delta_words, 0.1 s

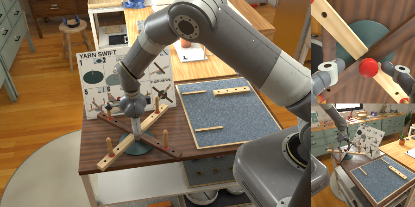R -108 791 809, -1 100 3, -20 -3 98, 61, tips 0 -43 175, 30 123 159, 0 41 178, -30 124 157. Base. Camera 885, -2 64 77, 100 4 0

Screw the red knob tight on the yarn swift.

R right 5 away 2 ccw 26 open 1t500500500i500502498m500500500r500500500 B500500500
